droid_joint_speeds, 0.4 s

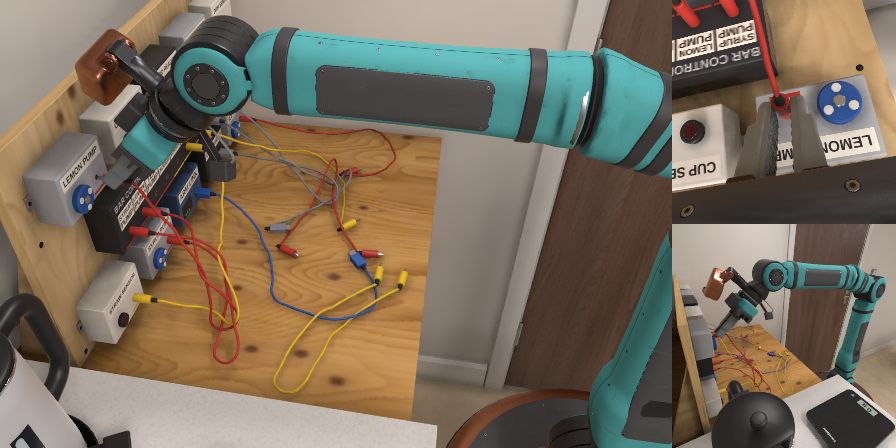R joints 21 -5 94 0 46 0, 713 -253 280, 65 -26 -71, 36 93 -1, 12. Camera 555 428 738, -13 -75 -65, -98 18 -1

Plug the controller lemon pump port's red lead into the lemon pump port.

[0.00, 0.01, -0.01, 0.01, 0.00, -0.01, 1.00]
